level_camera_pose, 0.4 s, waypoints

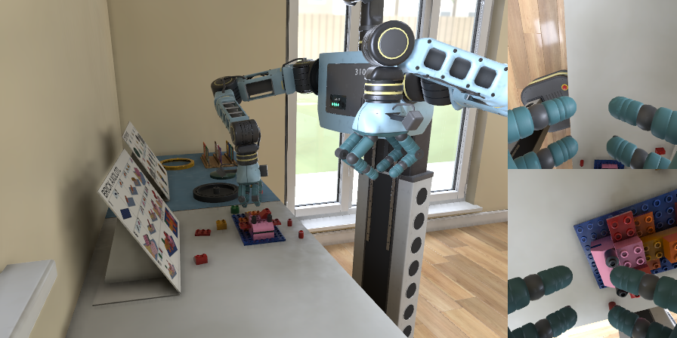R -9 400 1025, 9 100 -1, 11 0 99, 26, tips 19 -22 109, 19 20 108, -19 20 108, -19 -20 108. L 208 194 616, 0 100 -1, -97 0 -25, 22, tips 19 19 109, 19 -19 109, -19 -19 109, -19 19 109. Base. Camera 511, 0 27 96, 100 1 0
R498600506509600499511500599026t500500500i500500500m500500500r500500500 L552548404500600499403500475022t500500500i500500500m500500500r500500500 B500500500

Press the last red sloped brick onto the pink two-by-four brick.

R480604487506600494568500573027t500500501i500501501m500502501r500499501 L552548404500600499403500475021
